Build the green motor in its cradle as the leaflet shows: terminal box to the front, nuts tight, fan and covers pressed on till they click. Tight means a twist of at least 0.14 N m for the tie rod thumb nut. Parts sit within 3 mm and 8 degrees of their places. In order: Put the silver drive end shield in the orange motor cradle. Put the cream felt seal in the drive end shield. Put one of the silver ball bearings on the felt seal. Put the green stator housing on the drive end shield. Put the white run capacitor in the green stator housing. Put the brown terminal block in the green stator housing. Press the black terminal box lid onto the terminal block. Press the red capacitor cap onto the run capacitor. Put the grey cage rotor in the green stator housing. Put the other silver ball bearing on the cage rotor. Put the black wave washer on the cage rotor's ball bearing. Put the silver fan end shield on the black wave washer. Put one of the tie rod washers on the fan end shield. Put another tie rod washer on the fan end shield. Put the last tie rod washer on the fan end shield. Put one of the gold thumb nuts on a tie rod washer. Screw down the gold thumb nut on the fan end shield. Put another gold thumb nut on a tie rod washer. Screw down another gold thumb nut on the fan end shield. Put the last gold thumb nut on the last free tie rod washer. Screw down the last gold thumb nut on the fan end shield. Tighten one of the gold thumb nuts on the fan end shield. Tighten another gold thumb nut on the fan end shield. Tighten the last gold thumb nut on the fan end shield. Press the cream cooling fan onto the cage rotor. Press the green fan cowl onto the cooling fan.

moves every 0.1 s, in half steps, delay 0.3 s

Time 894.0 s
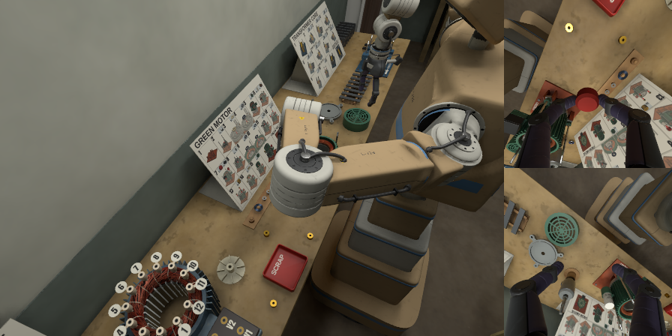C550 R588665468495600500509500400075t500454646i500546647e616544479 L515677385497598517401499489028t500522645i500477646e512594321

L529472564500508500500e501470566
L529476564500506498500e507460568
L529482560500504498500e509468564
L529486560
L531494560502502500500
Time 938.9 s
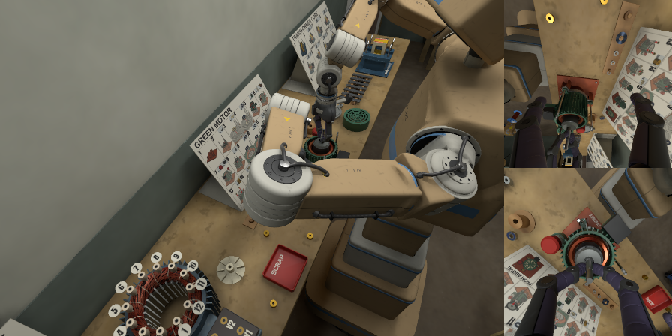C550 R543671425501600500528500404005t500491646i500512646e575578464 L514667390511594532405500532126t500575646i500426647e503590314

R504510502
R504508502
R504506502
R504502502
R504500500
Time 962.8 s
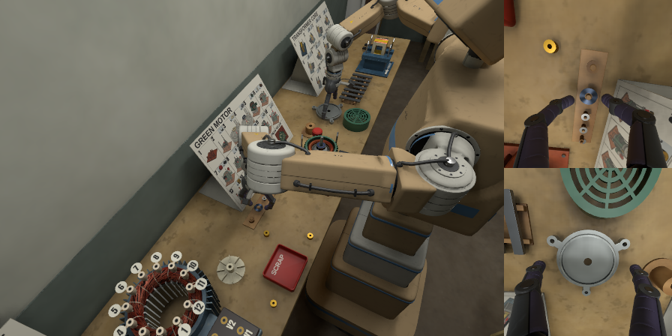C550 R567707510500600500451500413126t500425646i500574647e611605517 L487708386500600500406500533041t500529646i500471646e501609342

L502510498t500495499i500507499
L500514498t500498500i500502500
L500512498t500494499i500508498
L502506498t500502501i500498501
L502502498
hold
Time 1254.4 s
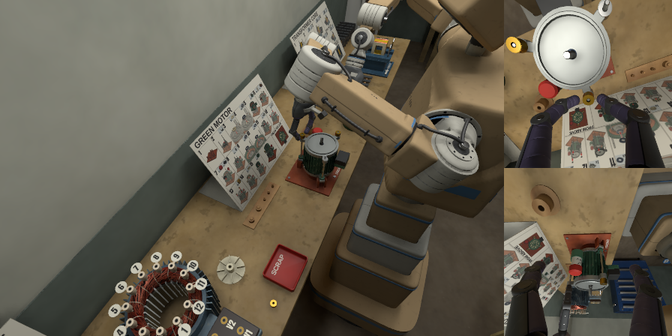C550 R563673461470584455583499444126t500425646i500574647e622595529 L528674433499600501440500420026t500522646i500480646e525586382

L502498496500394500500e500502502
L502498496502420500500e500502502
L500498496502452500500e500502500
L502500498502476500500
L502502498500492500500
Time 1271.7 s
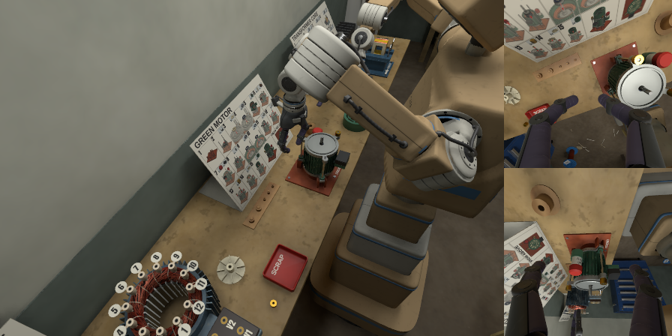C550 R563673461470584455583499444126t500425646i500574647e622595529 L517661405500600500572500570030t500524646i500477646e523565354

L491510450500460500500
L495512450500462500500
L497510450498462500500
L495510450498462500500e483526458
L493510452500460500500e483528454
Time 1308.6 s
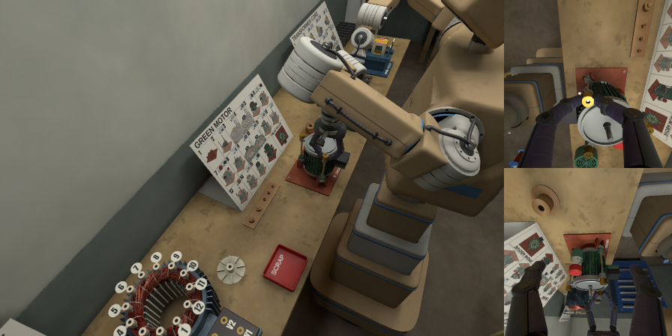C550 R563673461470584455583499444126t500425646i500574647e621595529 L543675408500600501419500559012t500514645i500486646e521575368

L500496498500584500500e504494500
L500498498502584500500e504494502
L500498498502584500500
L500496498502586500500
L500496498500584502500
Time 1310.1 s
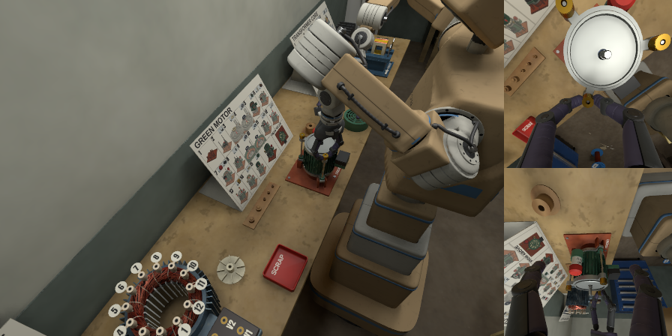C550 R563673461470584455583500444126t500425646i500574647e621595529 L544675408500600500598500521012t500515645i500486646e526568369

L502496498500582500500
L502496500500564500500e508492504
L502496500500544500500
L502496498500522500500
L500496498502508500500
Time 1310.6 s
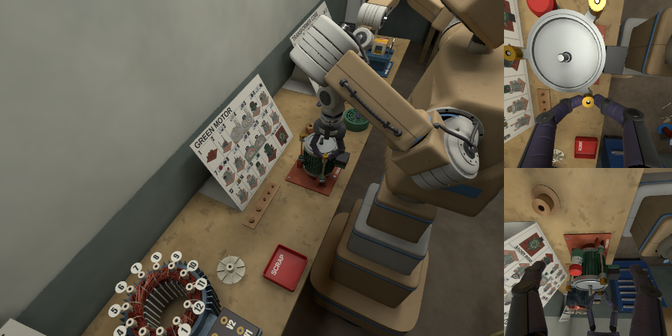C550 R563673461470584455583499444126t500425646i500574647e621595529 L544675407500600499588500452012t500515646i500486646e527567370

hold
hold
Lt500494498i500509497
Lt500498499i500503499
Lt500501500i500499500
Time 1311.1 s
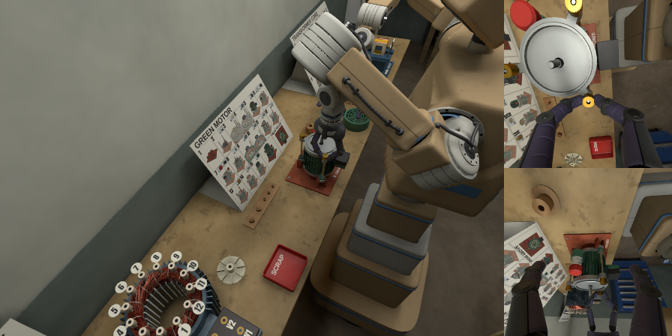C550 R563673461470584455583500444126t500425646i500574647e621595529 L543675407500600500582500443013t500516646i500486646e527566369

L502496498t500503500i500497500
Lt500504500i500495500
hold
Li500496500
Lt500501500
Lt500501500i500498500
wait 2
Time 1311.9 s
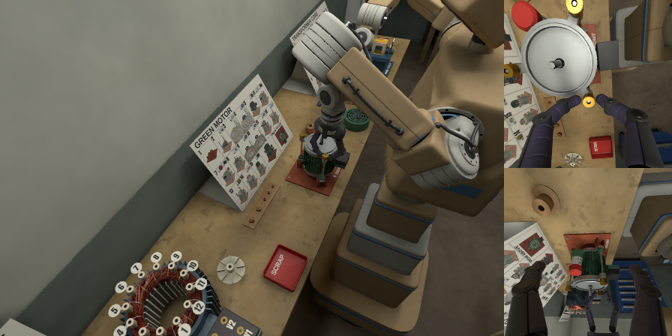C550 R563673461470584455583499444126t500425646i500574647e621595529 L544675408500600500582500443023t500521646i500481646e528566369

hold
L502496498500486500500
L502496496500468500500
L502496496500436500500
L502496496500408500500
L500498496500396500500e494508500
L502498498500392500500e494508500
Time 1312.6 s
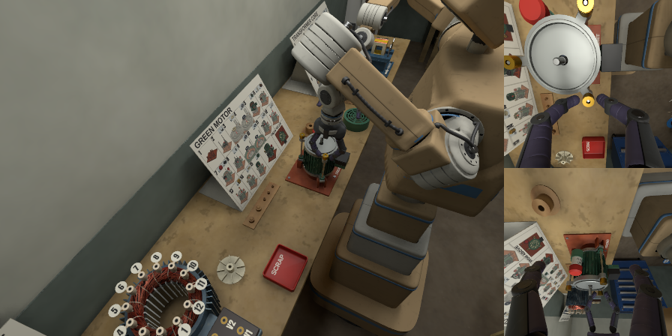C550 R563673461470584455583500444126t500425646i500574647e621595529 L544674407500600500590500457025t500521646i500479646e527566369

L502498498500390500500e492508498
L502498496500388500500e490510496
L500498496500390500500e490510496
L500498498500392500500e490512498
L500498498500390500500e492512498
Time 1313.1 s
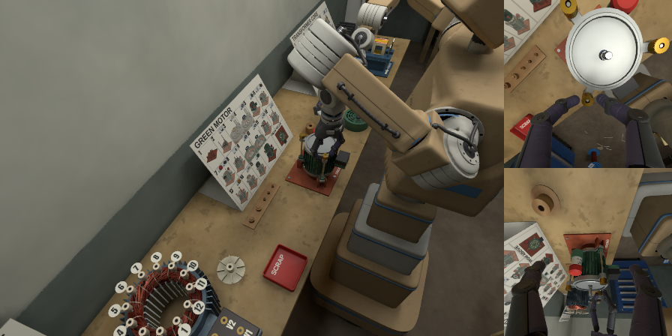C550 R563673461470584455583499444126t500425646i500574647e621595529 L544674408501600500587500548025t500521646i500479646e526568369

L500498498500390500500e492510498
L502500498500390500500
L502498498500388500500
L500498498500390500500
L500498498500390500500e494510500
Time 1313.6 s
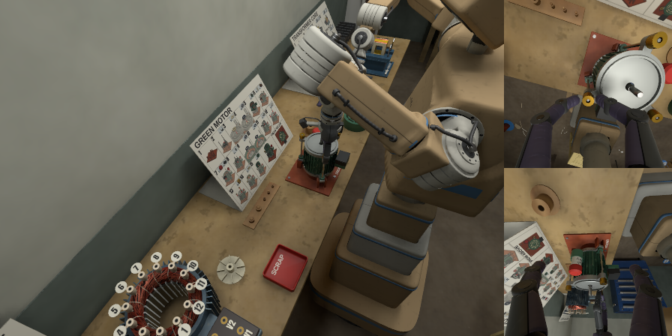C550 R563673461470584455583500444126t500425646i500574647e621595529 L543674408501600500508500600024t500520645i500479646e523571368

L502500498500392500500e496508502
L502500498500392500500e496510500
L502498496500388500500e494512500
L502498496500392500500e492512500
L502498496500388500500e492512500
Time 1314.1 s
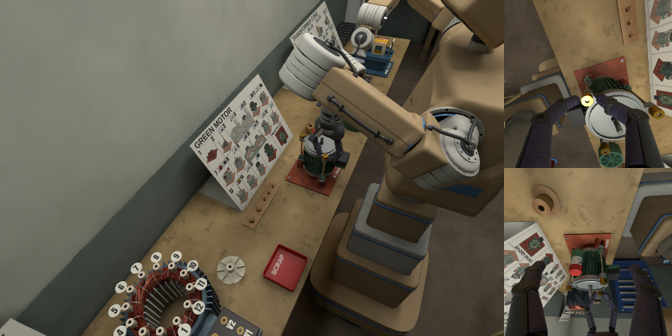C550 R563673461470584455583499444126t500425646i500574647e621595529 L543674408500600501416500553025t500521646i500479646e521574367

L502498498500390500500e494512500
L502498500500390500500e494512500
L502498498500392500500e494510498
L502498498502390500500e494510498
L500498496500390500500e492510498
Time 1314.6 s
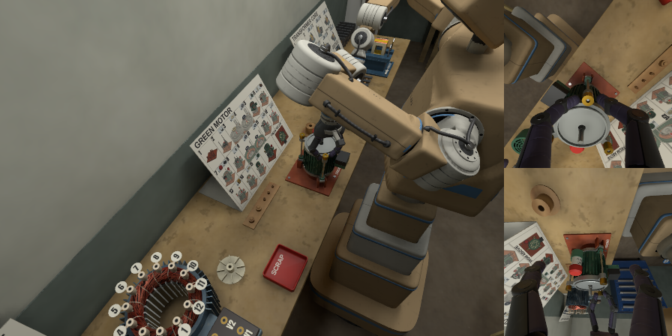C550 R563673461470584455583499444126t500425646i500574647e621595529 L543674407499600500408499460025t500521646i500479646e520576367

L500498496500388500500e492512498
L502498498500390500500e494512498
L502498498502392500500e494510498
L502498498502394500500i500499501e494510498
L500498498500422500500
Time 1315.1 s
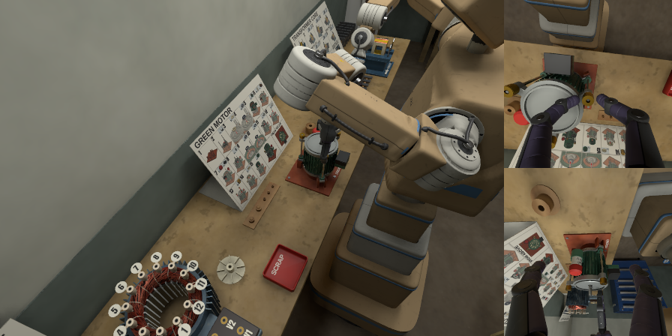C550 R563673461470584455583499444126t500425646i500574647e621595529 L543674407499600500483500401025t500521646i500480646e518579367

L502500498500450500500
L502500498500476500500
hold
Li500497501
L500500498
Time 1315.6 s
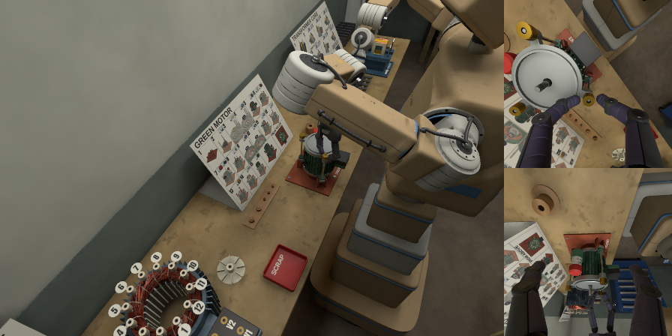C550 R563673461470584455583500444126t500425646i500574647e621595529 L544674407499600500543500410024t500521646i500481646e517580367

hold
Li500496501
Lt500495500i500503501
Li500504500
L500502496t500495500i500504500
Lt500500499i500505500
Lt500501500i500505500
Lt500497499i500502499
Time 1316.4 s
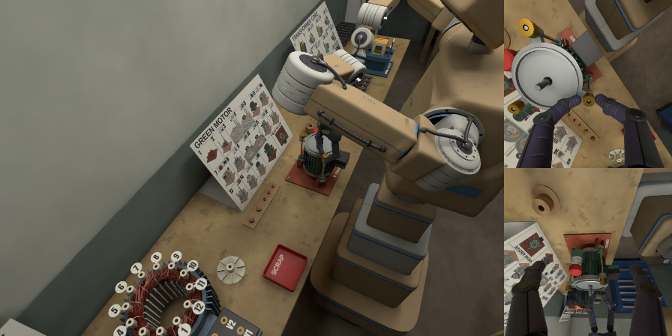C550 R563673461470584455583499444126t500425646i500574647e621595529 L543675407499600500543500410018t500518646i500483647e517581367

Lt500493498i500507497
Lt500490497i500511495
Li500512495
Lt500491497i500513495
Lt500493498i500511496
Lt500496499i500507498
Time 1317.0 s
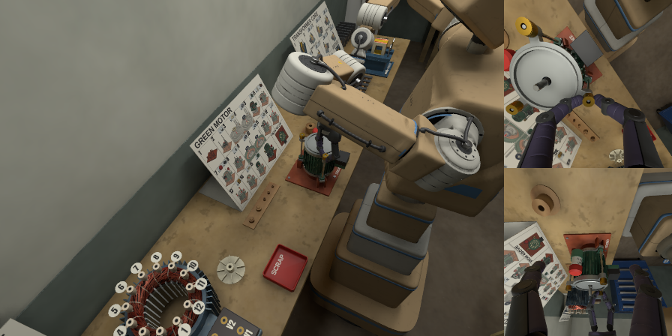C550 R563673461470584455583500444126t500425646i500574647e621595529 L543675407499600500543500410013t500516646i500486646e517581367

Lt500497499i500505498
Lt500496499
hold
L502498498500502500500
L502498498500514500500
L502498498500530500500
L502498498502552500500
L502498498500572500500
L502498498500582500500t500495498i500506498e504490500
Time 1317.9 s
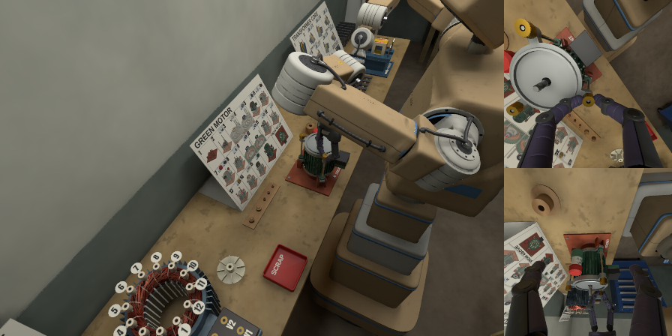C550 R563673461470584455583499444126t500425646i500574647e621595529 L543675407499600499537500407014t500516646i500486646e517581367

L502496498500584500500i500507498e506488500
L500496498500586500500t500494497i500508497e504490500
L500498498500588500500t500493497i500510496e502494500
L500498498500586500500t500492497i500511496e502494500
L502498498500586500500t500492497i500512496e504494500
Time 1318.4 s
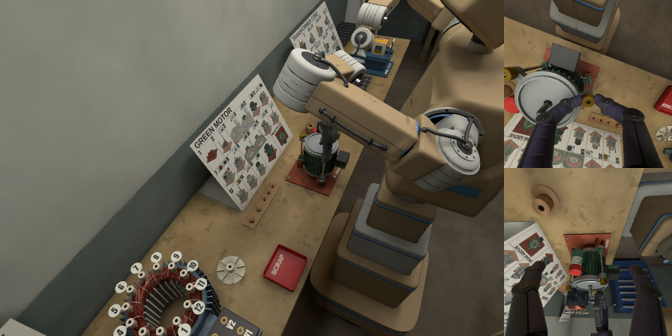C550 R563673461470584455583499444126t500425646i500574647e621595529 L543675407499600500479500402013t500516646i500486646e518579367

L502498498500584500500e504492500
L500498498500586502500
L500496498502586502500
L502498498500586500500
L500498496500586500500
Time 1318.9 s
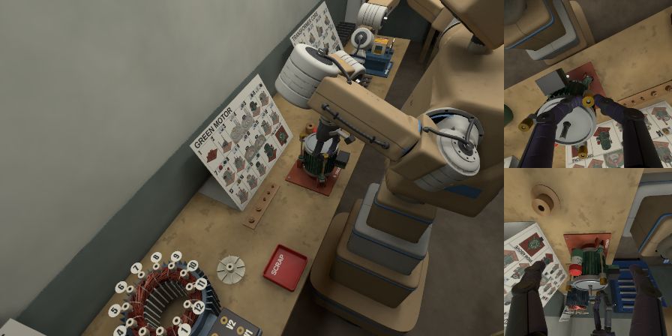C550 R563673461470584455583500444126t500425646i500574647e621595529 L543675407500600500413500451012t500515646i500487646e520577368

L500498498500584500500
L500498498500584500500e506488502
L500498498500584500500
L500498498500586502500
L500498498502586502500
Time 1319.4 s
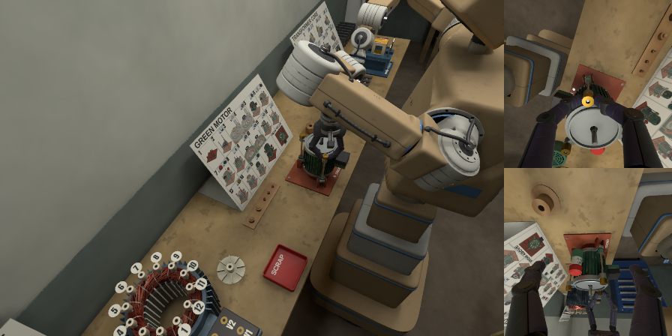C550 R563673461470584455583499444126t500425646i500574647e621595529 L543675407500600501403500525012t500515646i500486647e520575368

L500498498502584500500
L500496498500584500500
L500496498500586500500e508490504
L500498498500586502500e510488504
L500496498500584502500e508490502
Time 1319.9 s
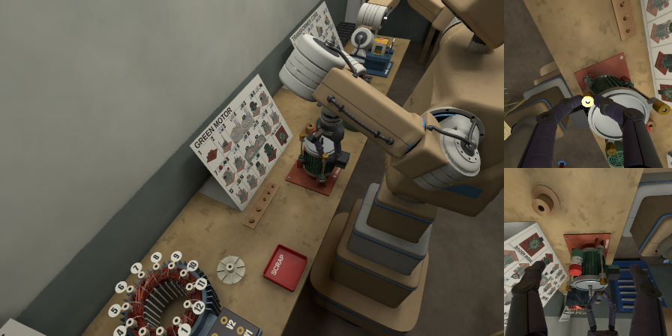C550 R563673461470584455583499444126t500425646i500574647e621595529 L543675408501600501447500585012t500514645i500486647e521573368

L500496498500586500500e506494500
L500496498500586500500e504492500
L500496498502586500500e504492500
L502496498502586500500e504492502
L502498498500584500500e506494502
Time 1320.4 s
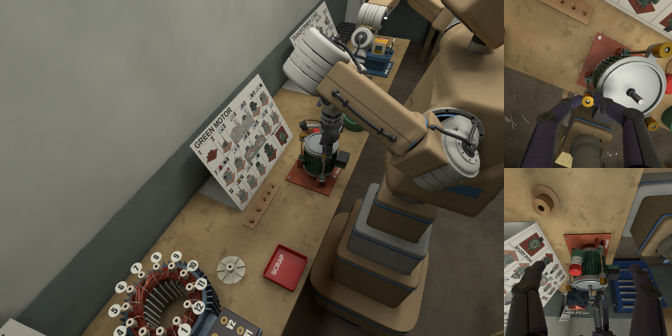C550 R563673461470584455583500444126t500425646i500574647e621595529 L543675408501600500521500598012t500515646i500486647e524571368

L502498498500584500500e506494502
L502496500500586500500
L502496498502584500500
L502498498502584500500
L502498498500586500500
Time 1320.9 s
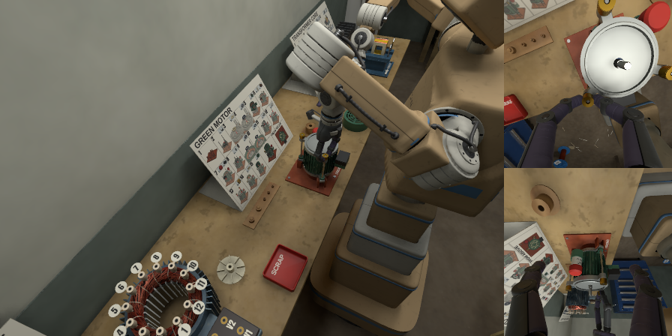C550 R563673461470584455583499444126t500425646i500574647e621595529 L544675407501600500583500555012t500515646i500486647e525569369

L500498500500586500500
L500498498500586500500e510490504
L502496498500580500500
L502496498500566500500
L502496498500546500500
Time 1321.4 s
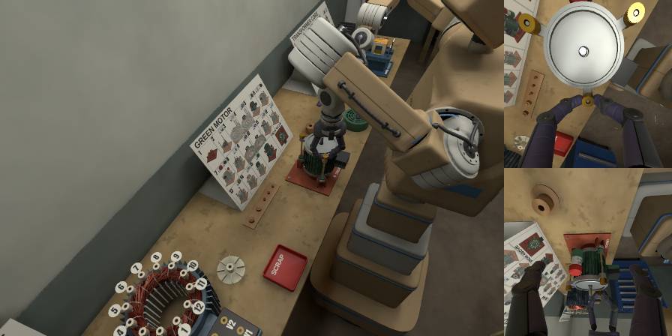C550 R563673461470584455583499444126t500425646i500574647e621595529 L544675407500600500599500483012t500515646i500487647e527567369

L502496498500522500500
L502496498500508500500
hold
hold
Lt500494498i500509497
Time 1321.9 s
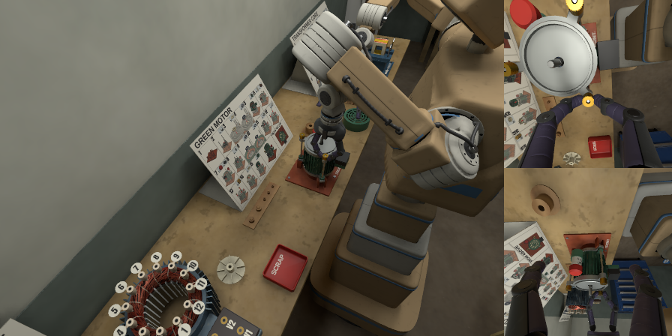C550 R563673461470584455583499444126t500425646i500574647e621595529 L544675407500600499582500443012t500515646i500487647e528566370

Lt500498499i500503499
Lt500501500i500499500
Lt500503500i500497500
Lt500505500i500495500
Lt500506500i500493500
Lt500503500i500495500
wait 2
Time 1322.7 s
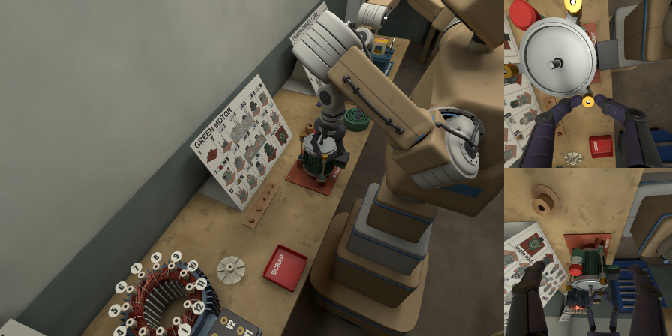C550 R563673461470584455583500444126t500425646i500574647e621595529 L544675407500600499582500443021t500520646i500482647e528566370

hold
L500496498500486500500
L502494498502468500500i500501500
L502496498502436500500
L502496498500408500500
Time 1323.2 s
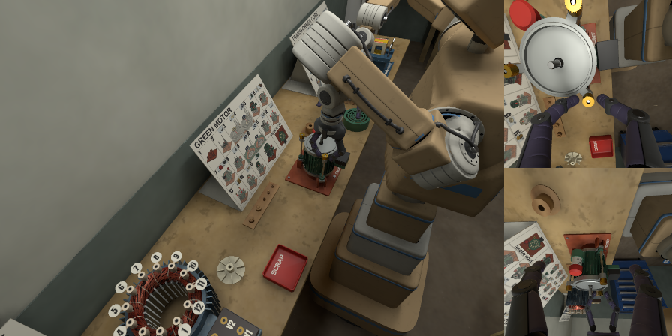C550 R563673461470584455583499444126t500425646i500574647e621595529 L544675407500600499583500444026t500522646i500478647e528566370

L500498498500394500500e494508498
L500498496500390500500e494508498
L502498496500390500500e492510498
L502496498500392500500e490510498
L502498498500392500500e490510498
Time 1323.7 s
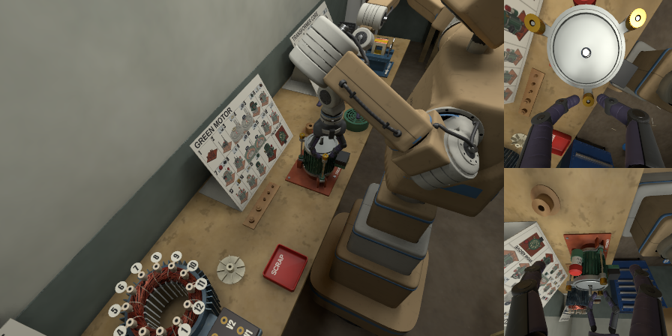C550 R563673461470584455583499444126t500425646i500574647e621595529 L543674408500600500598500521026t500522646i500479647e526568369

L502498496500390500500e490510498
L502498496500388500500e492512496
L500498498500388500500e492512498
L500500498500392500500e492512500
L500498500500390500500e492512500
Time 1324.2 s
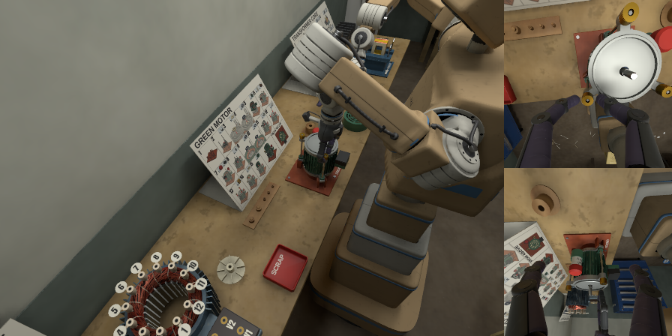C550 R563673461470584455583500444126t500425646i500574647e621595529 L543674408501600500537500593024t500520645i500479647e524570368

L502500498500388500500t500502501e492512500
L502500498500390500500
L502500498500392500500
L502498498500392500500
L502496496500390500500
